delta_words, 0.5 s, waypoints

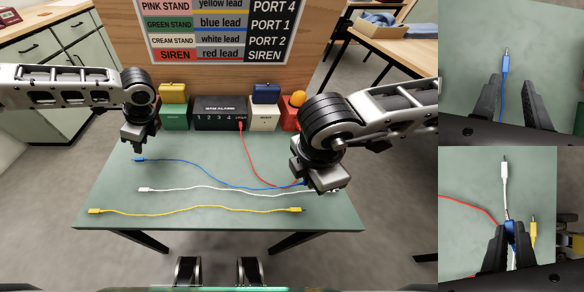R 216 342 179, 34 94 7, 20 0 -98, 11. L -240 376 316, -34 94 3, 9 0 100, 29. Base. Head 0 50. Camera 450, 0 77 64, 100 0 0

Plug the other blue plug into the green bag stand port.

R right 0 close 11 L left 25 down 10 near 7 ccw 7 B500500500
